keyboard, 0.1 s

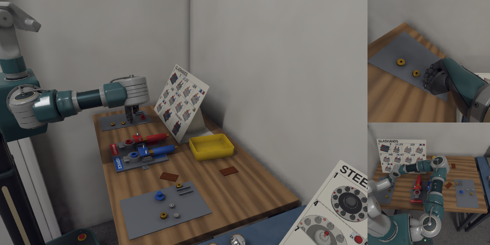R -291 620 1238, 1 100 0, -34 0 94, 8, tips 15 35 124, 24 58 125, 6 57 125, -10 40 63, -21 39 57. Base. Camera 1530, 0 46 89, 100 1 0

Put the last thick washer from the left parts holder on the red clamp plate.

> d5 r9 s14 x8 ring 0 0 -1
